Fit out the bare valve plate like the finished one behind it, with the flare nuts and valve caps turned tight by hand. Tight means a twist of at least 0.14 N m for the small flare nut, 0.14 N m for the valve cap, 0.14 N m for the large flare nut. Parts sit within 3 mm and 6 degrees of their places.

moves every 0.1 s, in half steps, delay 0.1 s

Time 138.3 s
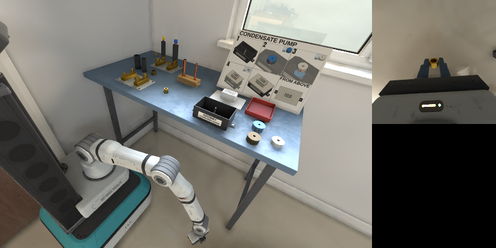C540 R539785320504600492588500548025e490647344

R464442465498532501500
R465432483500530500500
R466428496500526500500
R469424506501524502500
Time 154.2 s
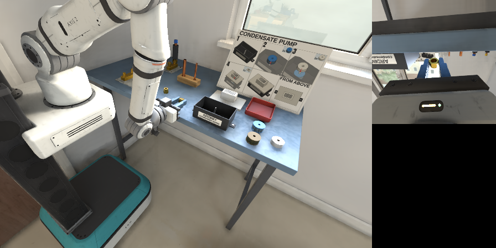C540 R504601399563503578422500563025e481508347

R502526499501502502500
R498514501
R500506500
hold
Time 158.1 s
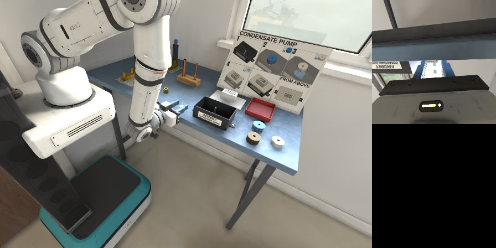C540 R503600398563503578422500563038e480506346

R490468510485484481500
R489480513483480478500
R487484514482478476500
R488488516482478476500
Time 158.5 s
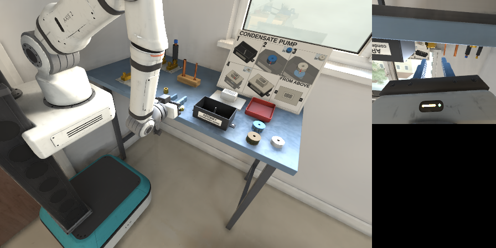C540 R501595401551504586416522549038e477500348

R488488516482480476500
R489490518482480476500
R490492515482478476500
R489492513482478476500
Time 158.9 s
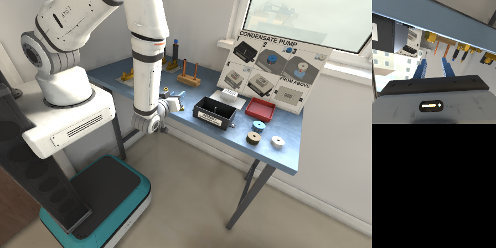C540 R499593404540508591415540534038e475495351

R488492511484478475500
R488492511485480474504
R487492510487478473500
R486492508487478473500
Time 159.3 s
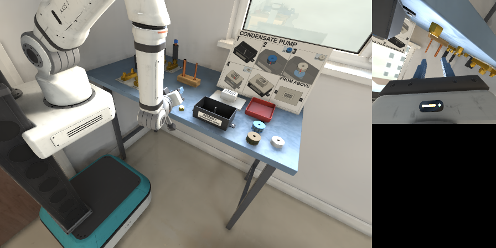C540 R496592406526512596421560514042e473492353

R486490508487478473500
R486492508487478473497
R487494510487478473500
R489494509487478473500
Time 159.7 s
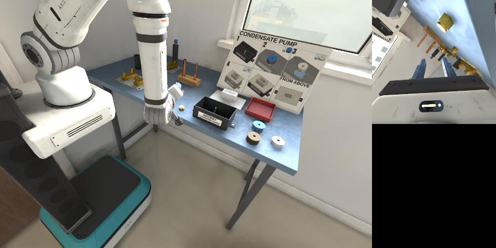C540 R493590408515517597432573498039e471488356

R488494507488478475500
R487494505490478474500
R489496504492478473500
R490496503492478473500
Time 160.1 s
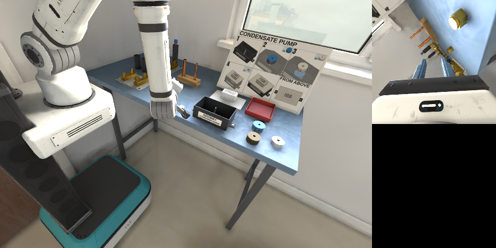C540 R491589409502523597451585481039e469485359

R490496503492476473500
R490496503492476473500
R490498503492476473500
R491498500493478472500
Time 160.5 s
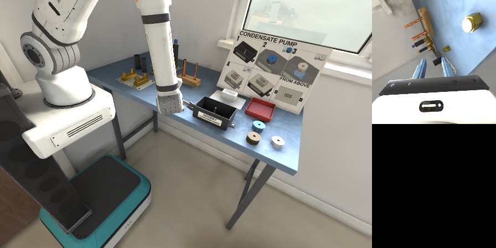C540 R489589409492529596470591470039e467483362

R489498501493478472500
R488498500493476474504
R490498499493476474500
R492498498494476473500
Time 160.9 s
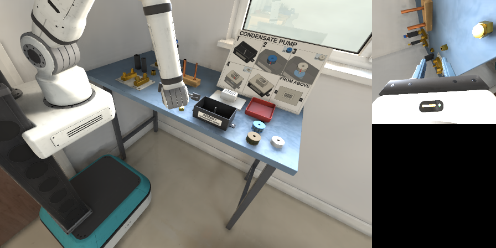C540 R487589409483536592494593463043e465480365

R492500498496476472497
R494500497497474474500
R494500497497474474500
R494500497497474474500
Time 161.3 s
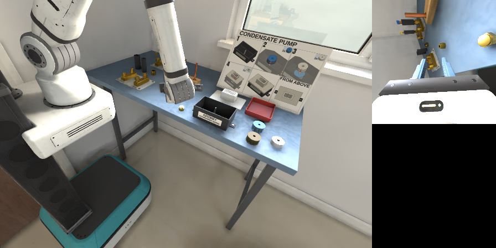C540 R486589408474542587518590461040e464478367

R494500497497474474500
R496502497497474474500
R498502497497474474500
R495502496497474474500
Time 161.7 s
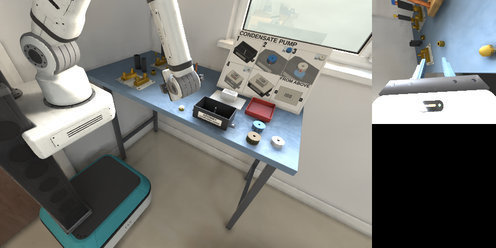C540 R485589408467550580542584465040e462476370

R495502496497474474500
R497504495498476476500
R500502496498484485500
hold
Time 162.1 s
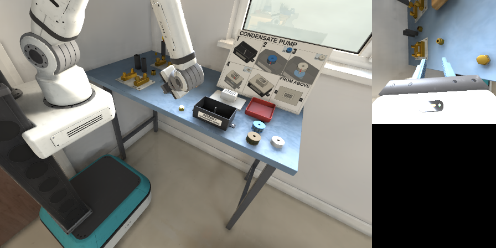C540 R485590407463556574560575472040e461475372

hold
hold
R499502498501488490500
R500502496501478481500
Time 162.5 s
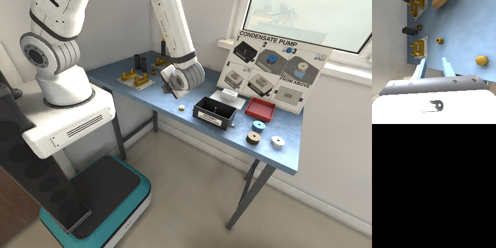C540 R485590406462558572564573476040e461475372

R500502496501472477500
R499502494498472476504
R499502494500472475500
R501502493501472477500
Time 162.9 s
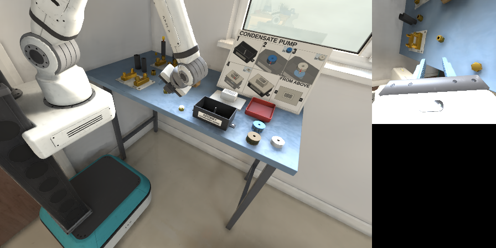C540 R485590405459564565578562488044e459473375

R501504493499470478497
R502504495499470478500
R502502495501472477500
R502502492501472477500
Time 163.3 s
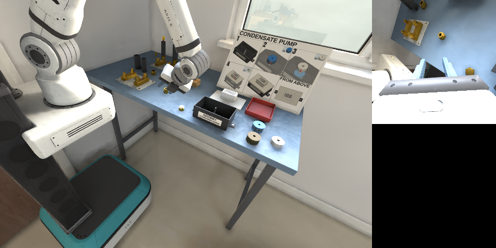C540 R485591404458572555588546508041e457472377

R505502493500470479500
R505502493500468479500
R507504492500470479500
R507504492500470479500
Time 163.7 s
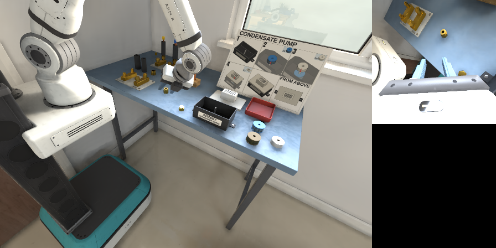C540 R486591403458577547591534525041e456470379

R507504492501468481500
R507504492501468481500
R505504493500470479500
R507502492500470479500
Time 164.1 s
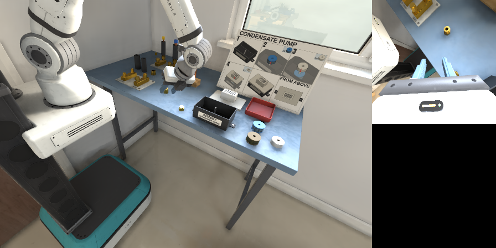C540 R488592401460583538587521545041e454469381

R508502493501470481500
R509502492501468481500
R509502492501468481500
R510502494499468482500
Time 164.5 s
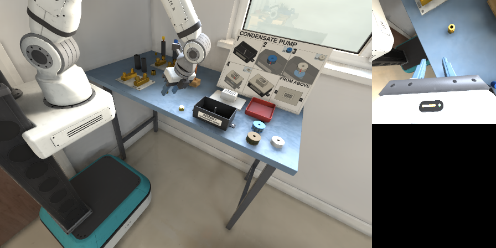C540 R490593400464588530577510564041e452468383

R510504494500468484500
R511504496500466484500
R512502493499466482500
R513502495499468482500
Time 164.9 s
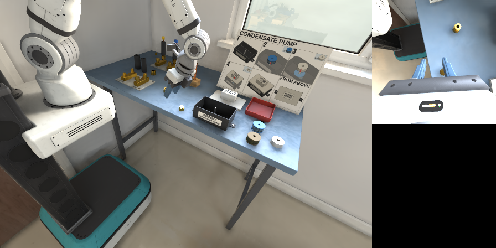C540 R492593399468592522560502580041e451467384

R511502496500468484500
R512502498500468484500
R512502498497468483500
R512502498497468483500
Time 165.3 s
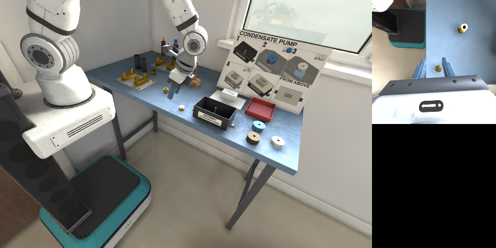C540 R494594398475596515540496592041e449466386

R514504497498466485500
R514504497498466485500
R515504498497466486500
R516502500497466486500
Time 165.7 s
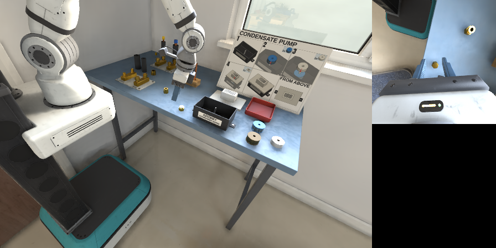C540 R498595398484598507513495599041e448465387

R516502500497466486500
R515504498497466486500
R515504498497466486500
R516504500497466486500
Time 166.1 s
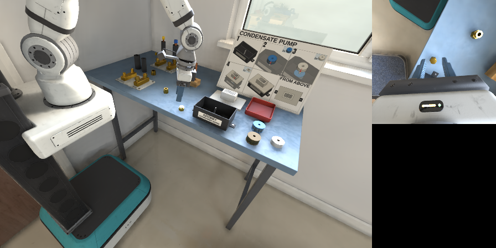C540 R500595398492600503491496600041e447465389

R514502501498468488500
R512504500496472489500
R509504500498478492500
R507502501499486494500
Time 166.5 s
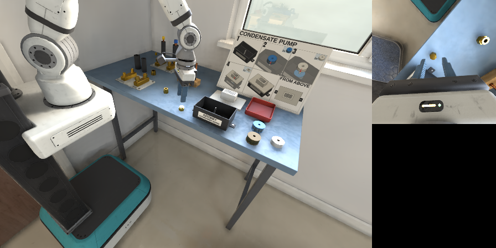C540 R503596398499600500471500596041e446465390

R504500500500492496500
hold
R500500500500500500500
hold
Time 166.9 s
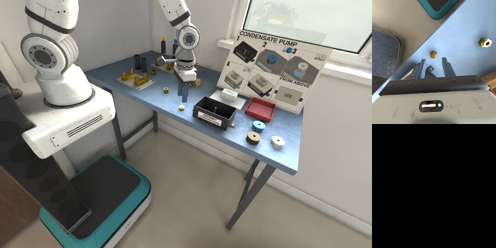C540 R503596398501600500468501595041e446465390

R500502500500500500503
R502510499500500500500
R502520499500500500497
R500532500500500500497
R498540501
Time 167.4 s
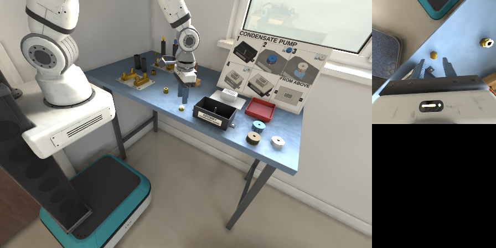C540 R504599398501600500467501595041e449466390

R496544500500500500497
R497542499500500500497
R499532498500500500497
R502518499
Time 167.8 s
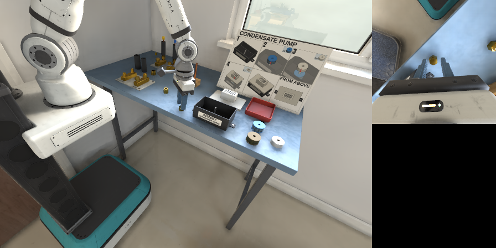C540 R503608398501600499467501595038e455470391

R500508500
hold
hold
hold
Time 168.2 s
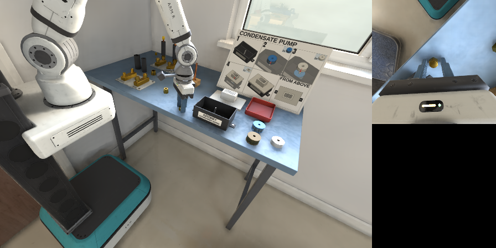C540 R503609398501600499467501595035e456471391

hold
R500500500500500500503
hold
R500500500500500500497
hold
R499500498500500500497
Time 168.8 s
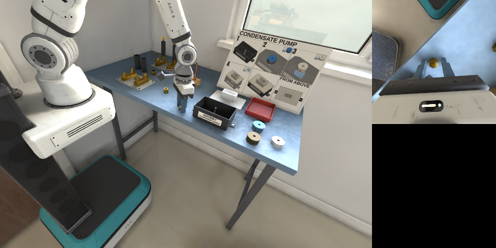C540 R503609398501600499467501595035e456471391

R500500496500500500497
R500500496500500500497
R501500497500500500497
R500500500500500500497
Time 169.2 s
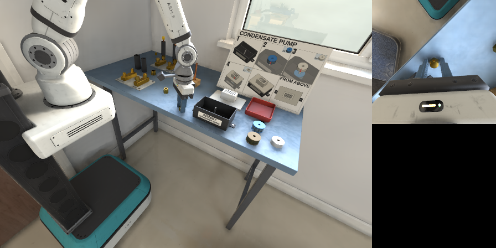C540 R503609397501600500467501594029e456471391

R500500500500500500497
R500498500500500500497
R500498500500500500497
R500500500500500500497
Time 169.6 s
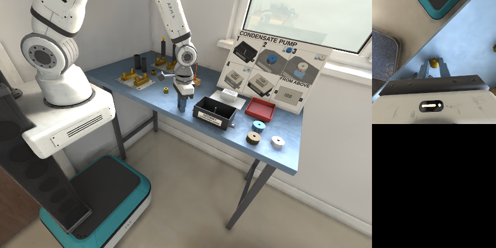C540 R503609397501600499467501594023e456471391

R500500500500500500497
hold
R500500500500500500497
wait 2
R498484501500494500500
R497464502500486500500
R495442503500478500500
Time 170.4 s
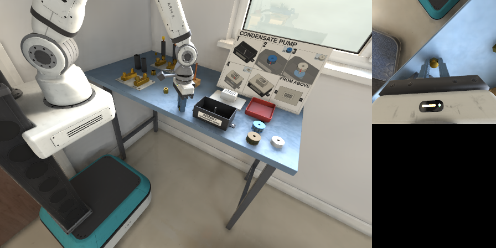C540 R503607397501600500465501594021e453469390

R491432505500472500500
R485444511500468500500
R479462516501464502500
R480478522501460502500
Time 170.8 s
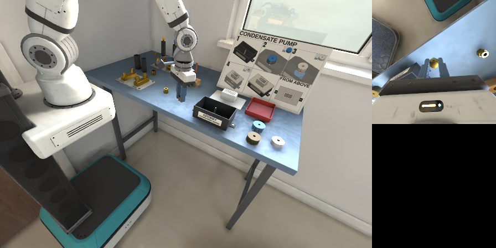C540 R500596399501600500446501584021e443463390

R479486523500460500500
R478490526500460500500
R474490528500460500500
R474490528500460500500
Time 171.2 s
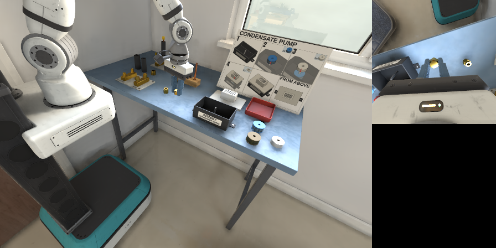C540 R495592405501600500422500563021e438461392

R472490527500460500500
R472494527500460500500
R472494527500462500500
R472494527501462502500
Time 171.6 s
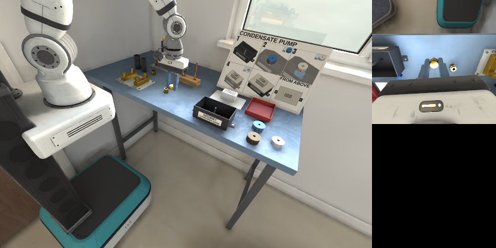C540 R489591410501600500408501538021e434460394

R471494526501460502500
R472494527500460500500
R470494528500460500500
R470494528500460500500
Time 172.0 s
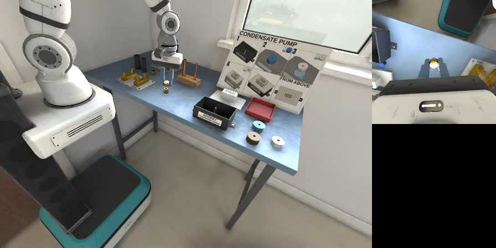C540 R484590415501600500401501514021e429458395

R472492527503460501500
R471492526503460501500
R471492526500460500500
R473494525500460500500
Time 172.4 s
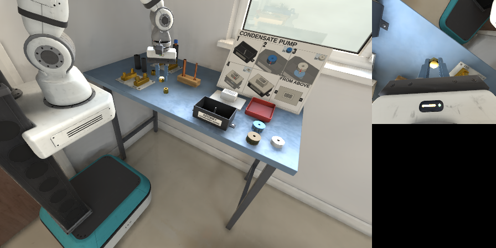C540 R478589420500600501401500486021e425457396

R473494526500462500500
R473496525500462500500
R473496525500464500500
R481498515501476502500
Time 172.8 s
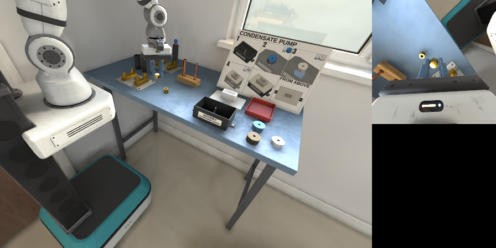C540 R471588426500600500410501456021e421456396

hold
hold
R501500502500500500500
R499498503500498500500
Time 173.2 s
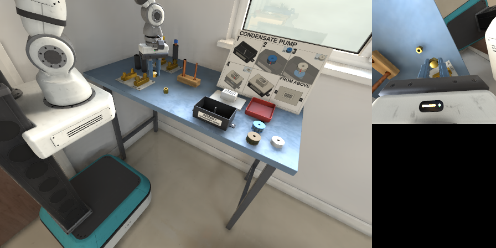C540 R470587427500600501412500452021e421456397

R487496510500484500500
R476494518500470500500
R465496524500462500500
R462498526500460500500
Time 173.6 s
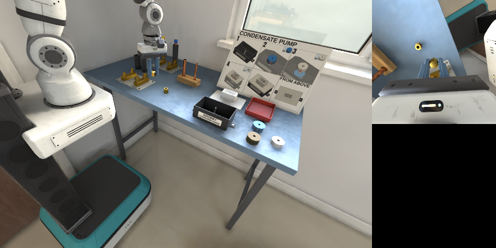C540 R466587430500600501422500437021e419456397

R462500526500460500500
R462500526502460499500
R461502524502460499500
R461502524501460502500
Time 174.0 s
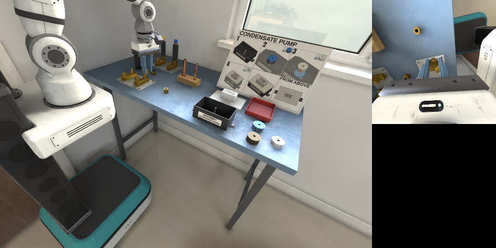C540 R459587434500600501440501420021e415455397

R461502524501460502500
R462500526500460500500
R461500524500460500500
R461500524501460502500
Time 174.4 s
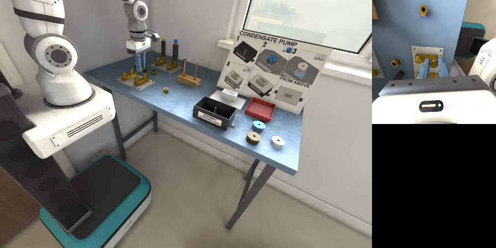C540 R451587439500600501466501406021e413455398

R463502523501460502500
R463502523500460500500
R463500523500462500500
R463500523501462502500
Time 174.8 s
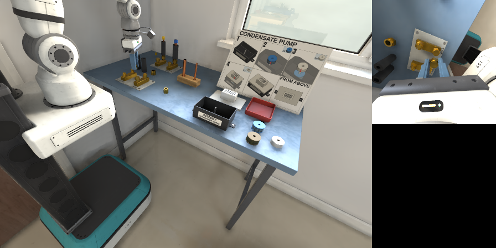C540 R444588444500600500494500400021e411455399

R463500523501460502500
R464504525500460500500
R463512528500460500500
R460520527501462502500
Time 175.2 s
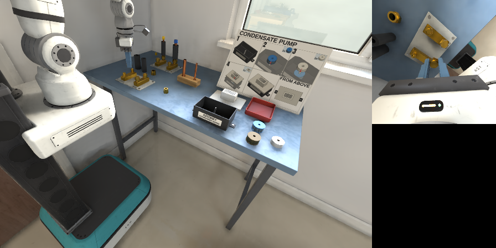C540 R436588449499600500522500402021e409455402

R463532523501468502500
R469538518500476500500
R483536510500486500500
R493528504
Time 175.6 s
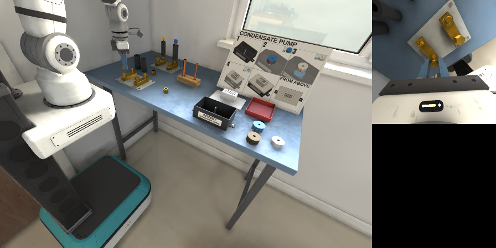C540 R429595454499600500542500409021e411457410

R499516498503500501500
hold
hold
hold
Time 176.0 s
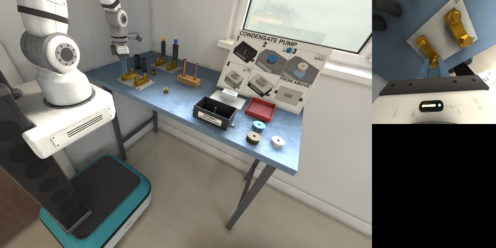C540 R429598454499600501542501409021e412458412

hold
R501500497
R500500496
R500502496
hold
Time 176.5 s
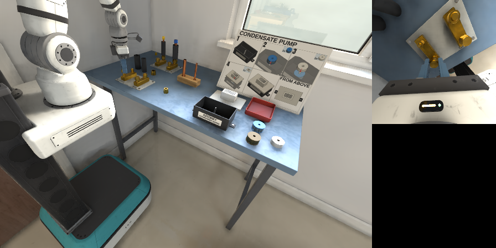C540 R429598453499600501542501409021e412458412

hold
hold
R499500498
hold
R499500498
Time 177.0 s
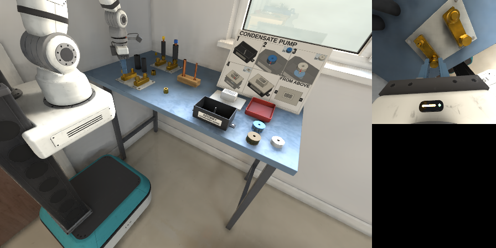C540 R429598453499600501542501409021e412458412

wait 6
R500500500
R500502500
R498504501
R500500500
hold
hold
hold
hold
hold
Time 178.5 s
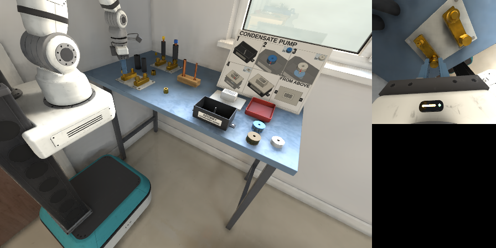C540 R429598453499600501542501409021e412458412

R498500501
hold
R498498501
hold
hold
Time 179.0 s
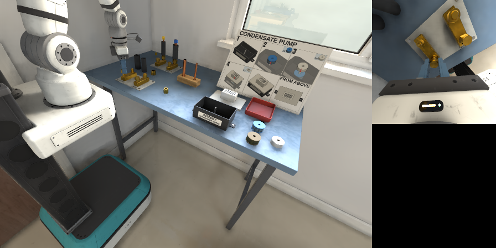C540 R429598453499600501542501409021e412458412

R500500500
hold
hold
R499502498
hold
R500500500
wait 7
R501500502
hold
hold
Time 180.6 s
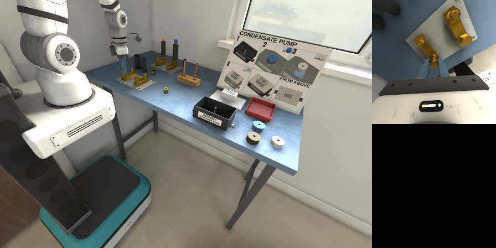C540 R429598453499600501542501409021e412458412

hold
hold
hold
R500502500
R500504500
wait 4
R500500500
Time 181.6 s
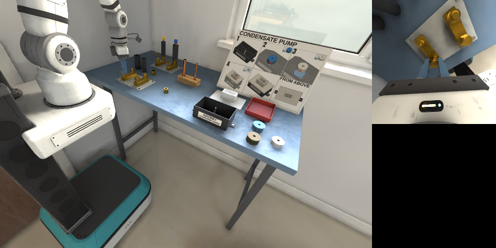C540 R429599453499600501542501409021e412458413

hold
R500500500
R501504502
hold
